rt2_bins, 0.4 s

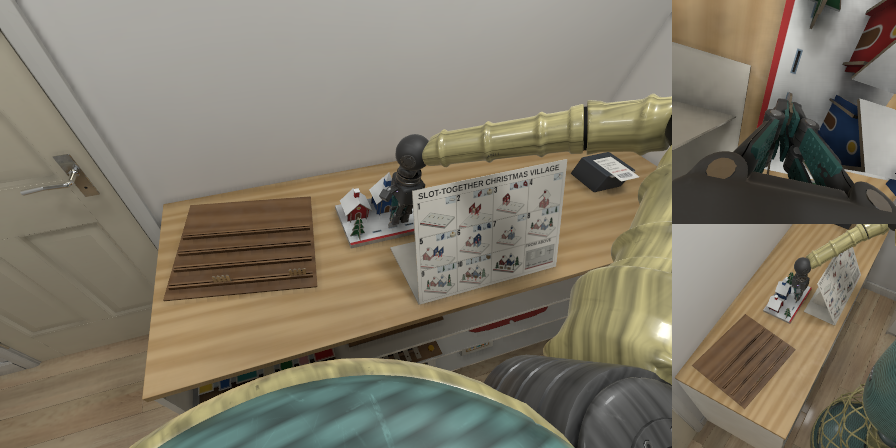R 625 -458 56, 0 0 -100, 99 -14 0, 2. Base. Head -24 49. Camera 121 -33 741, 61 -26 -75, -40 -92 0

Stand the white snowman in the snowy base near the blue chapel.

0 128 128 128 128 128 128 218 128 128 128 128 128
